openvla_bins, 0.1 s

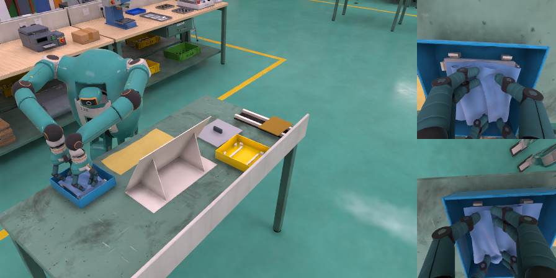R -640 168 1517, 0 82 57, 62 -45 64, 19, tips 0 -19 144, 12 15 145, -12 18 146. L -533 204 1469, 0 82 57, -62 45 -64, 26, tips 0 23 145, 12 -20 146, -12 -19 146. Base. Camera 1052, 0 -82 -57

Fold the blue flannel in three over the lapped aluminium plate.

128 128 128 128 128 128 112 128 125 127 128 124 128 128 128 128 128 128 128 128 128 128 112 128 131 128 128 126 128 128 126 128 128 128 128
